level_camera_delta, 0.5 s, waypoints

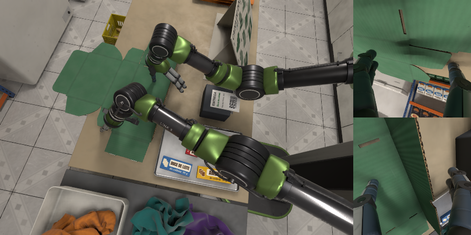R -1 682 397, 32 93 -18, 81 -37 -45, 126, tips 0 -75 145, 12 74 147, -12 73 146. L -220 694 269, -38 82 43, -41 26 -87, 126, tips 0 79 144, 12 -74 146, -12 -74 147. Base. Camera 727, 5 94 34, 100 -5 0

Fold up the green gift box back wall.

R503510497497499494491t500507502i500500500m500500500 L502504506503500499492t500489504i500500500m500500500 B500500499
